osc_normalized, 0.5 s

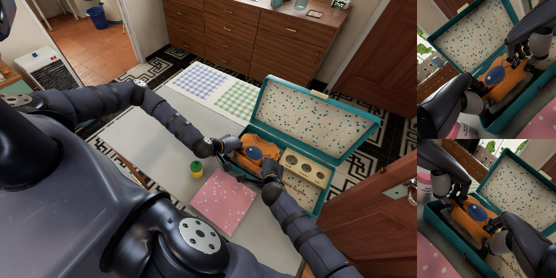R 477 -246 72, 22 13 -97, 94 22 25, 3, tips 15 42 122, 23 60 126, 4 60 126, -13 55 122, -28 55 109. L 487 -120 71, 21 -15 -97, -93 29 -25, 2, tips 18 -41 123, 21 -60 127, 4 -58 126, -12 -50 122, -28 -52 109. Base. Camera 87 -258 765, 47 33 -82, 57 -82 -1

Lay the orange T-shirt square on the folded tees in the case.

[-0.023, 0.010, -0.037, -0.005, -0.031, 0.002, 1.00, -0.020, -0.109, 0.075, 0.004, 0.058, 0.031, -0.003, 0.035, 0.016, 0.002, 0.018, -0.003, 0.000, 0.022, 0.000, -0.027, -0.001, -0.037, -0.001, -0.035, -0.002, 1.00, -0.006, 0.036, 0.012, 0.003, -0.024, 0.006, 0.000, -0.014, 0.002, 0.000, -0.028, 0.000, 0.000, -0.029, 0.003, 0.000, 0.000, 0.000]
